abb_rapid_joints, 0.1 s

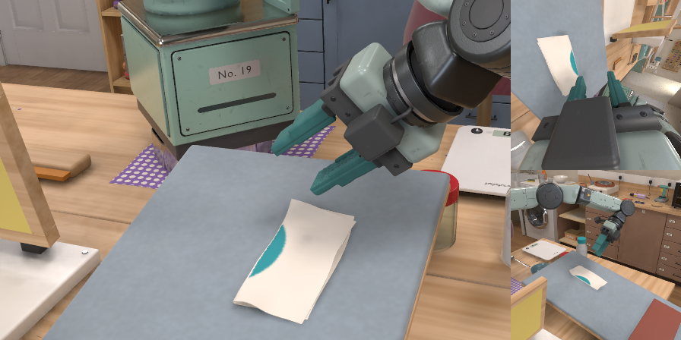R joints -95 78 -8 31 -22 114 39, 65 514 215, 47 -62 -62, 55 -34 76, 42. Camera 317 1065 508, -31 -84 -45, -92 37 -7
MoveAbsJ [-95.4,77.7,-8.2,31.2,-21.7,113.5,38.9], vmax, fine, tool0;
g_MoveTo 42.2;

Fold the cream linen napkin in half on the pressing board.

Stop;
